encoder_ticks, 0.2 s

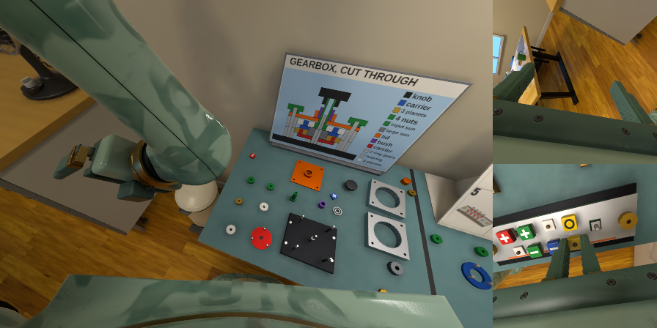R joints 89 121 -125 65 -78 63 -67, 12 -753 810, 2 1 -100, -32 -95 -1, 17. L joints 152 -1 -134 138 156 -105 139, 290 241 1047, 3 85 -53, 20 -52 -83, 110. Torso joints 288. Base. Camera 157 3 1312, 56 3 -83, 5 -100 0
3056,3423,627,2785,1164,2767,1291,17,3779,2042,522,3616,3828,853,3634,110,288,0,0,2048

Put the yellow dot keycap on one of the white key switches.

3056,3426,631,2784,1167,2772,1284,27,3778,2042,521,3616,3827,854,3634,110,288,0,0,2048
